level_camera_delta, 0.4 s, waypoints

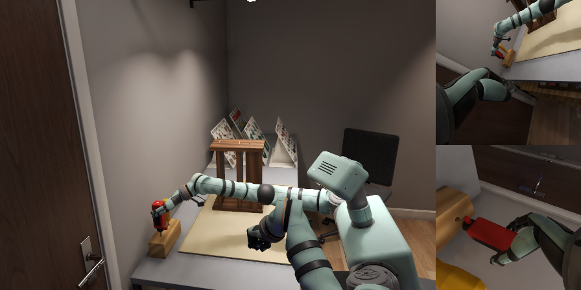R -260 629 1126, -76 52 40, -47 -1 -88, 61, tips 13 1 105, 18 76 106, 4 73 105. L 86 536 703, -4 100 4, 61 6 -79, 0, tips 29 -54 86, 17 -35 53, 5 -33 53. Base. Camera 821, -1 31 95, 100 4 0

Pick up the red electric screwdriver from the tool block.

R500500500500500500491t500503500i500496500m500492500 L500500500t500500500i501500501m500500500 B500500500
